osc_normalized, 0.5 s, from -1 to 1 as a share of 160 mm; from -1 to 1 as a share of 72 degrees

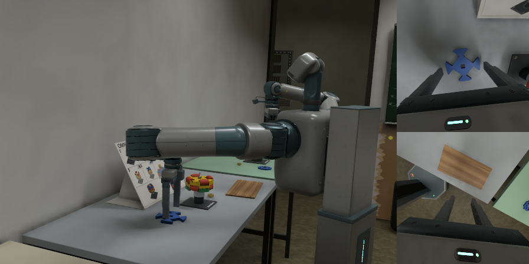R 421 -313 256, 0 0 -100, 66 -75 0, 52. L 435 336 39, 0 -1 -100, 49 -87 0, 128. Base. Camera -627 1360 540, 67 -73 -13, -73 -68 4

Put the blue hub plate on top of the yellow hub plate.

[0.000, 0.000, 0.000, 0.000, 0.000, 0.000, 0.19, 0.000, 0.003, -0.095, 0.000, 0.000, 0.000, -0.99, 0.000, 0.000, 0.000]
